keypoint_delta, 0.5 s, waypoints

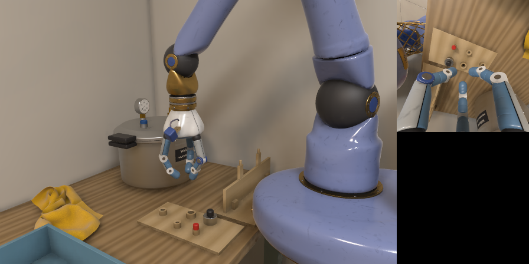R -36 266 673, 0 100 2, -72 -1 69, 27, tips 0 -21 147, 19 11 146, -18 10 146. Base. Camera 413, -1 25 97, 100 3 0

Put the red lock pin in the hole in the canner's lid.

R519574465503500495494501499t500499500i501500500m499500500 B500500500
